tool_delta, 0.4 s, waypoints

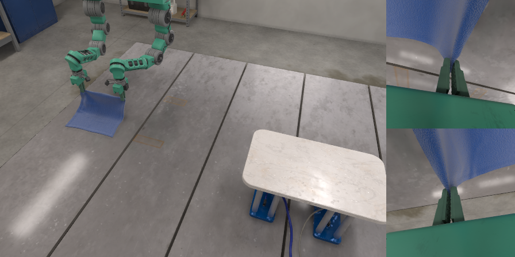R -692 1115 1530, 0 100 -1, -28 -1 -96, 5. L -420 1115 1448, 0 100 -1, 28 1 96, 7. Base. Camera 1224, 1 68 73, 100 -2 0

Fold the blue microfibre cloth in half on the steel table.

R500498492501500500499 L500501491499500500498 B500500500
